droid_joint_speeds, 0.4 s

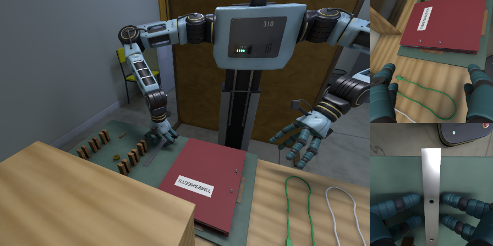R joints 73 80 -109 116 -110 60 144, 349 -352 2, 0 0 -100, 21 98 0, 28, tips 19 -22 109, 19 22 109, -19 22 109, -19 -22 109. L joints 70 59 -89 117 -105 38 -126, 476 80 140, 33 -59 -74, -93 -5 -37, 112, tips 18 66 131, 19 -66 131, -19 -67 131, -19 66 131. Torso joints 747. Base. Camera 901 -129 519, -80 -17 -57, -18 98 -5

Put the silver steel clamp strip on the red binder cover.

[-0.02, -0.12, 0.03, -0.19, 0.08, -0.03, -0.08, 0.74, 0.000, 0.000, 0.000, 0.000, 0.000, 0.000, 0.000, 0.000, 0.000, 0.000, 0.000, 0.000, 0.00, 0.00, 0.00, 0.00, 0.00, 0.00, 0.00, 0.00, 0.000, 0.000, 0.000, 0.000, 0.000, 0.000, 0.000, 0.000, 0.000, 0.000, 0.000, 0.000, 0.000, 0.000, 0.000, 0.000]
